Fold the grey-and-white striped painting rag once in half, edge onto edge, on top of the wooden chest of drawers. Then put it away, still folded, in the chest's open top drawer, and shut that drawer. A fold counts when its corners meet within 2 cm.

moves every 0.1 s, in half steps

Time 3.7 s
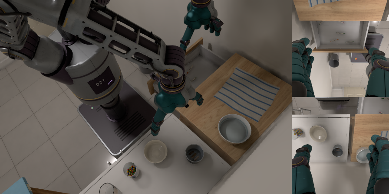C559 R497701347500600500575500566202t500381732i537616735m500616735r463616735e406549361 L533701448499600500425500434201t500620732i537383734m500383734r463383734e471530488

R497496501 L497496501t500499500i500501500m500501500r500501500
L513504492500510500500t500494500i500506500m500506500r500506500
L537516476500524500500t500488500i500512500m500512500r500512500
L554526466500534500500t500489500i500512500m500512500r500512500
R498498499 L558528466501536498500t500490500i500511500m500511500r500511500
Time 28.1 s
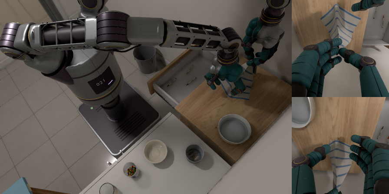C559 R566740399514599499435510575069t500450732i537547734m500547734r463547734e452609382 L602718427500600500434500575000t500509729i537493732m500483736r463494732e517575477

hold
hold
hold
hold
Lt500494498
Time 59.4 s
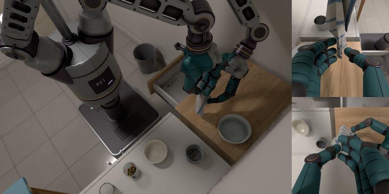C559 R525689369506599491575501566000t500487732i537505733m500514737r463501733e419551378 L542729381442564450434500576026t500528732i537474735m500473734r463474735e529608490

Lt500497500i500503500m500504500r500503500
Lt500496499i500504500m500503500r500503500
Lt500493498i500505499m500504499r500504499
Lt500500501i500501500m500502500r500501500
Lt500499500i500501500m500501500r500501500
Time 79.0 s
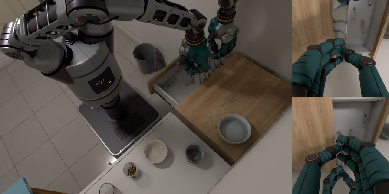C559 R531732427508599506434501575000t500487731i537502732m500514737r463499732e441579382 L566736456500600499434501575000t500512732i537500732m500485737r463500731e505560493

R483496515t500505498i500503502m500489496r500503502 L483496515
L489496510
L496496502
R502498494i500501500r500501500 L503498495
R508500488 L508498488
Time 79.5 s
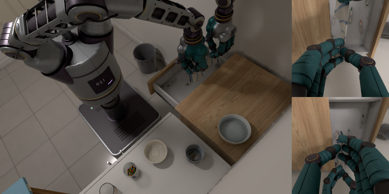C559 R529732429508599506434501575000t500487732i537505734m500514737r463501733e441578383 L564736459500600500434500575000t500512732i537500732m500485737r463500731e505560493

R514498483 L512498482
R516496479 L517496478
R519496474 L519494474
R521496471 L521496471
R525496469 L526496467e520526487
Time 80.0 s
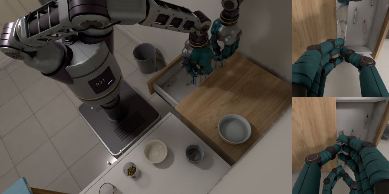C559 R535732423507600507434500575000t500487732i537505733m500514737r463501733e442583379 L569736452499600500434500575000t500512732i537500732m500485737r463500731e508563490

R529496464 L530496462e522528485
R534496460 L531496460e523530479
R536496456 L537496455e523530477
R538498453t500507497i500499500 L539496451e525534473
R540496450 L540496450e524536470
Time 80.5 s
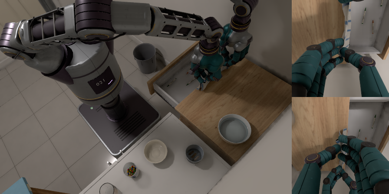C559 R545732411507600507434499575000t500487732i537505733m500514737r463501733e444590375 L579736441499600500434499575000t500512732i537500732m500485737r463500731e513570484

R540496450 L539496451e524536470
R539496451t500508497m500488496r500499500 L538496453e523536469
R536498456t500509496i500499499m500487495r500499499 L537496458e521536471
R534498460t500510496i500498499r500498499 L535496458e520538473
R531496463t500511495m500486494r500498499 L530494462
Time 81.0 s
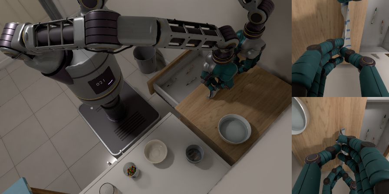C559 R556732398507600507434499575000t500487732i537504733m500514737r463500732e447601373 L590737428499600500434499575000t500512732i537500732m500485737r463500731e519578477

R526496467t500513494i500498499m500485494r500498499 L525496466
R521496471 L524496470
R519498474t500510496m500486495r500500501 L520496473
R516498479t500509496i500501501m500487495r500501501 L517496478
R513496484t500508497i500502501m500488495r500502501 L511496483
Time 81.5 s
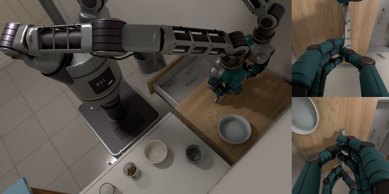C559 R563732391507599507434499575000t500487732i537502732m500514737r463499733e450609374 L597737420499600500434499575000t500512732i537500732m500485737r463500731e521584471

R504496491t500507497 L505496492
Rt500505498i500502501m500489496r500502501 L499494497
hold
hold
Rr500501500
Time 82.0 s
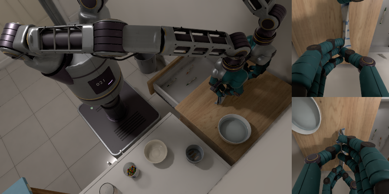C559 R564732389508599507434500575000t500487732i537505733m500514737r463501733e450610375 L598737419500600500434500575000t500512732i537500732m500485737r463500731e522585470

hold
hold
hold
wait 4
R495504504 L495498504
R490510508 L490502508
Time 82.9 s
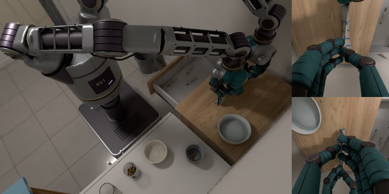C559 R564732389508599507434500575000t500487732i537505733m500514737r463501733e450610375 L598737419500600500434500575000t500512732i537500732m500485737r463500731e522584471

R486512515 L487504513
R483506515 L485504516
R482502517 L482502517
R482502517t500506498 L481502518
R482506517 L485506516
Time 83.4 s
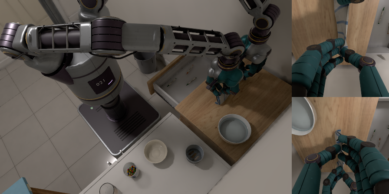C559 R561736393508599506434501575000t500487732i537505733m500514737r463501733e449607374 L595739423500600500434500575000t500512732i537500732m500485737r463500731e521582473

R484510513 L486510515
R488510511 L487510513
R489508510 L489508510
R491504506 L493502507
R493498503
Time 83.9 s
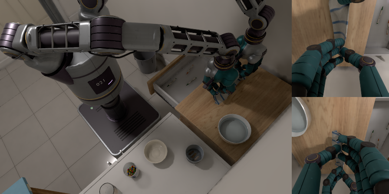C559 R558739397508599506434500575000t500487732i537505733m500514737r463501733e449606374 L592742426500600500434500575000t500512732i537500732m500485737r463500731e521582474

hold
hold
hold
hold
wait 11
R502488494 L502486494
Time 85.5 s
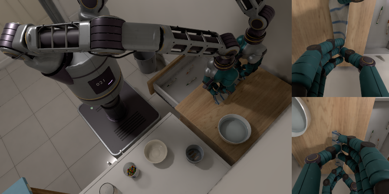C559 R557739397508599507434500575000t500487732i537505733m500514737r463501733e449606374 L592742426500600500434500575000t500512732i537500732m500485737r463500731e521582474

R509478487 L507478486
R512472482 L512472482
R512470482 L515472481
R515468481 L516470479
R516466479 L517468478
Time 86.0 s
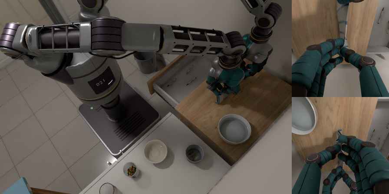C559 R562733392508599507434500575000t500487732i537505733m500514737r463501733e449607374 L596736421500600500434500575000t500512732i537500732m500485737r463500731e520582472

R517468478t500506497 L517468478
R518470476 L518468476
R514474478499500497500 L515472477
R513476480t500508497i500499500m500488496r500499500 L513476480
R512476482t500506498i500500499m500489496r500500499 L513478484
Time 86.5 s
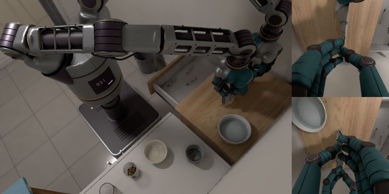C559 R567726386508599507434500575000t500487732i537505734m500514737r463501733e450611375 L601729415499600500434500575000t500512732i537500732m500485737r463500731e521583468

R509480487i500501500r500501500 L510478485
R507484490499500497500t500507497i500500499r500501500 L509482487
R503486492t500506498i500501501 L505486489
R499490494497502498500 L501490496
hold
